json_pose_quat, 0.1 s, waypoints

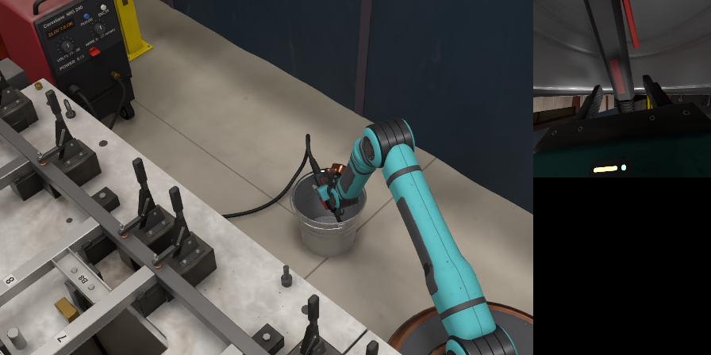R 376 -934 249, 26 -78 -56, 89 43 -17, 70. Camera 515 750 2146, 3 -67 -74, -100 1 -5
{"arm": {"position": [0.376, -0.934, 0.249], "rotation": [0.348, 0.436, 0.769, -0.311], "gripper": 0.070}}

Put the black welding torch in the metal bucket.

{"arm": {"position": [0.372, -0.921, 0.294], "rotation": [0.347, 0.437, 0.768, -0.315]}}
